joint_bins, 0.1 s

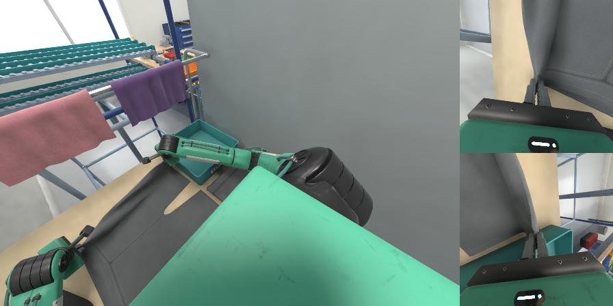R joints 32 32 -38 103 24 -81 -50, 662 -229 100, 55 0 -83, 83 0 55, 5. L joints 13 21 -25 112 9 -85 120, 588 202 57, 55 0 -84, -84 0 -55, 5. Torso joints 703. Base. Head -50 48. Camera 105 -61 692, 43 -51 -74, -77 -64 0

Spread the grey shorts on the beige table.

123 132 129 139 122 130 133 9 124 130 127 133 122 134 131 2 128 128 128 128 128 128
